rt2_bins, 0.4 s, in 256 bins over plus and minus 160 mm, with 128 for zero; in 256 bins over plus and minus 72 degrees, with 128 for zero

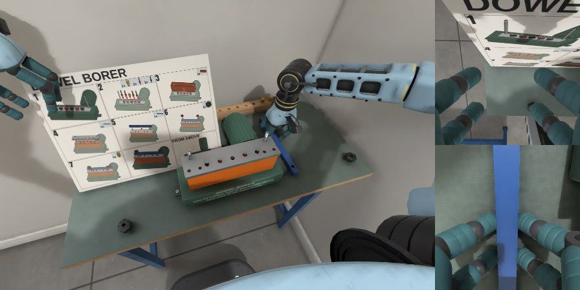R 463 -324 820, 0 0 -100, 1 100 0, 12, tips 19 -14 130, 19 14 131, -19 14 131, -19 -15 130. L 510 239 1054, 0 0 -100, 0 -100 0, 45, tips 19 30 131, 19 -30 131, -19 -30 131, -19 30 131. Base. Head -17 52. Camera 126 -22 1296, 59 -18 -79, -29 -96 0

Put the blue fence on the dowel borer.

0 127 130 190 128 128 151 255 128 128 128 128 128 128 128 128 128 128 128 128 128 128 128 128 128 128 153 128 128 128 128 128 128 128 128 128 128 128 128 128 128 128 128 128
